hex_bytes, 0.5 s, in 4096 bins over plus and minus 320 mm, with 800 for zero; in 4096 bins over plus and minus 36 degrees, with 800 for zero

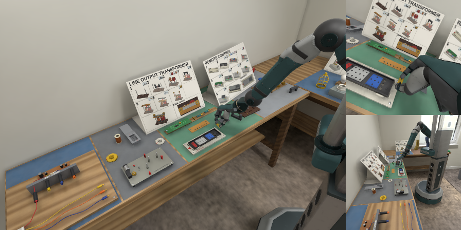R 195 725 846, -30 94 -16, -48 0 88, 8, tips 15 31 124, 15 65 125, 6 43 67. Base. Camera 785, -4 61 79, 100 6 0

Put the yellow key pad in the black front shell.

8AC7A885E8277EE731F33800800800800800800800800800800800802
